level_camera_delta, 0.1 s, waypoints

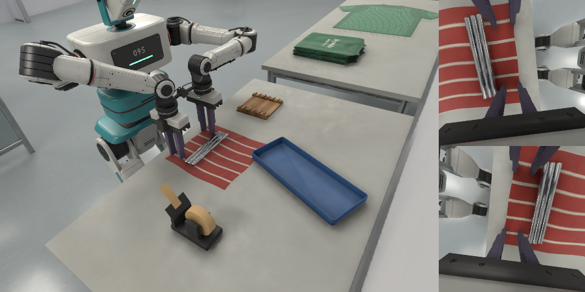R -197 645 767, 0 100 0, 80 0 -59, 31. L -95 645 898, 0 100 0, -80 0 60, 30. Base. Camera 659, -5 63 77, 100 8 0

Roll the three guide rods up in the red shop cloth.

R500504500501500500500 L500504500499500500500 B500500500
